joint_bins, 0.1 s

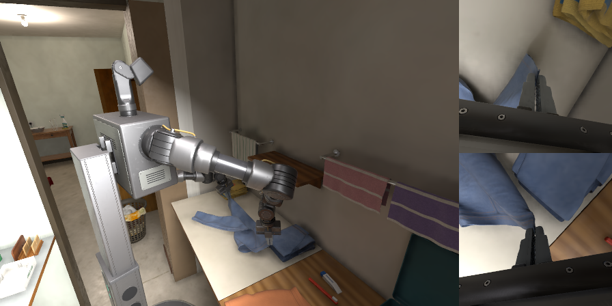R joints 66 51 -112 94 -39 -22 89, 463 -376 109, 18 5 -98, 59 -80 7, 3. L joints 28 -4 -27 61 0 -70 109, 624 98 98, 34 1 -94, 93 -13 34, 5. Torso joints 932. Base. Camera -247 -925 874, 62 71 -33, 74 -67 -5

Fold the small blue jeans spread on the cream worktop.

131 130 128 133 126 126 128 11 127 132 128 136 124 127 131 15 128 128 128 128
